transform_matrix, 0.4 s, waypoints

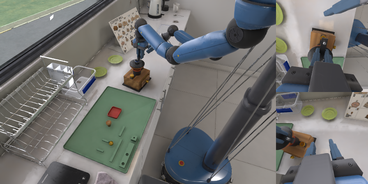R 631 -161 1035, 63 32 -71, 43 -90 -2, 46. L 619 -21 1058, 0 0 -100, -100 -1 0, 17. Base. Camera 91 845 1737, 37 -59 -71, -84 -54 1
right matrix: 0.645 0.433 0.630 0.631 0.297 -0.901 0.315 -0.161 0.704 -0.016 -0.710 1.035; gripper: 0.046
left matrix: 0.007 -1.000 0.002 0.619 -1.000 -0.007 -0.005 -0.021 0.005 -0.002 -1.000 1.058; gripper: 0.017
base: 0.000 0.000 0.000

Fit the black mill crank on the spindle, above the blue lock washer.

right matrix: 0.478 0.616 0.626 0.609 0.341 -0.787 0.514 -0.143 0.809 -0.032 -0.587 1.064; gripper: 0.031
left matrix: 0.006 -1.000 0.003 0.619 -1.000 -0.006 -0.009 -0.021 0.010 -0.003 -1.000 1.057; gripper: 0.000
